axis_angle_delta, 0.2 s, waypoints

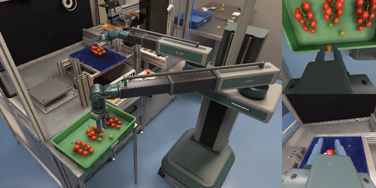R 187 -968 300, 28 -89 -37, -94 -17 -31, 34. L 674 -351 150, 0 -1 -100, -100 -8 0, 21. Camera 1085 240 935, -61 -49 -62, -63 77 0

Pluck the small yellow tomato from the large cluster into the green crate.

right position: 2.2 5.0 0.2; rotation: -0.23 0.72 -0.66 5.2
left gripper: 1.8
